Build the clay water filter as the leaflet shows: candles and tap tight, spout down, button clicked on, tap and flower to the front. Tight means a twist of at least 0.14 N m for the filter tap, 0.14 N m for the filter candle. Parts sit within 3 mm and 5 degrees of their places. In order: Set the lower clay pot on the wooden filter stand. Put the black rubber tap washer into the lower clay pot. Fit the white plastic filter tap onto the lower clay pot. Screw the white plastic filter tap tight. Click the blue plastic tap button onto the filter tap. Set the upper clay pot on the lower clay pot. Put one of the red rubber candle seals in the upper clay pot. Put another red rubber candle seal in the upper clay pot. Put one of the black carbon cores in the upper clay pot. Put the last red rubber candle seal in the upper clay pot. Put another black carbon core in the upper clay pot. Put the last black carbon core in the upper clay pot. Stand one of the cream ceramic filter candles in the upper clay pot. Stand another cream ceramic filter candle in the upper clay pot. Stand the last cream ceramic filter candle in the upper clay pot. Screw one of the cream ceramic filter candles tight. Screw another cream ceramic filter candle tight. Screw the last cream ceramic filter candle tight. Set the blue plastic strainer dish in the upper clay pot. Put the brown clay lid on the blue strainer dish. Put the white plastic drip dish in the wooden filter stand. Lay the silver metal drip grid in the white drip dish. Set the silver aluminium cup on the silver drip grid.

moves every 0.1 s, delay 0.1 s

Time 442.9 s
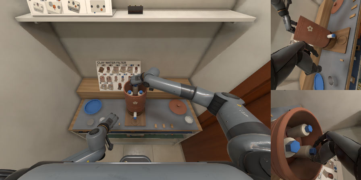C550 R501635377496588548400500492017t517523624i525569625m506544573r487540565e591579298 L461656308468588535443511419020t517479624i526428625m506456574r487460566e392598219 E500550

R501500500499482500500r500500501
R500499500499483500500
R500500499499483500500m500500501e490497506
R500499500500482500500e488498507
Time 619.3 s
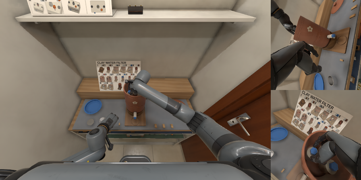C550 R491636360475593475475519595017t517523624i526570624m506544575r487540566e576601289 L461657308468588535443511419020t517479624i526428625m506456574r487460566e392598219 E500550

R499499501500481500500
R498500501500482501500
R499500501500486500500
R499500500500490500500
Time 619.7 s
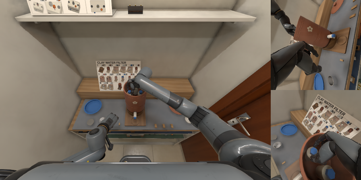C550 R491636360483593469449519584017t517523623i526570624m506544575r487540566e577597292 L461656308468588535443511419020t517479624i526428625m506456574r487460566e392598219 E500550

R499499500500494500500
hold
hold
Rt500502500
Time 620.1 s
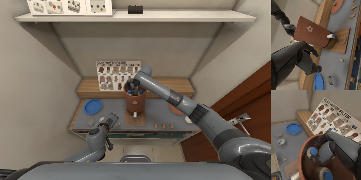C550 R491635360485593468443519580017t517523623i526570624m506544575r487540566e577597293 L461656308468588535443511419020t517479624i526428625m506456574r487460566e392598219 E500550

Rt500505500i500497500
hold
Rt500504500
Rt500499500i500497501
Ri500497501
Ri500496500
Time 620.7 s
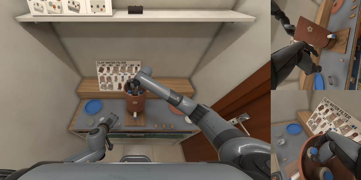C550 R491635360485593468443519580013t517526624i525566625m506544575r487540566e577597293 L461656308468588535443511419020t517479624i526428625m506456574r487460566e392598219 E500550

Ri499493500
hold
Ri499493499
R501501499499501500500i499490499
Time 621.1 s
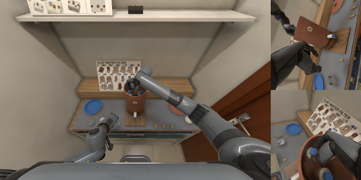C550 R491635360485594468443519580013t517524624i525564626m506544575r487540566e577597293 L461656308468588535443511419020t517479624i526428625m506456574r487460566e392598219 E500550

R501501499499505500500
R502501498500510500500i499489499
R503502497500514500500t500504499i499491497
R503502497499517499500t501510498i499487495m500500499r500500499
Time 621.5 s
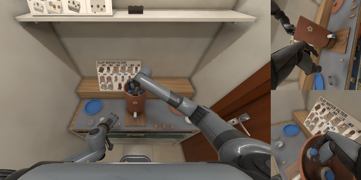C550 R491635360480593470455518587012t516523624i525560627m506544575r487540566e577599291 L461656308468588535443511419020t517479624i526428625m506456574r487460566e392598219 E500550

R503502497499519499500t502516497i499482493m500500497r500500497
R503502497500519499500t502517496i498479491
R503502497499519500500t503517496i498479492m500500497r500500497
R502502497499519500500m500500497r500500497
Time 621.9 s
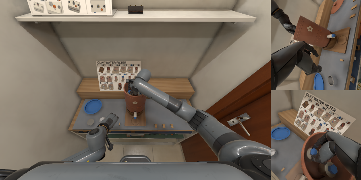C550 R491635360472593477481518596010t515525623i525560626m506544572r487540563e576603288 L461656308468588535443511419020t517479624i526428625m506456574r487460566e392598219 E500550

R502502497499519499500m500500497
R502502497499519499500m500500497r500500497
R502502497499520499500
R501502497499520499500t505516496m500500497r500501497
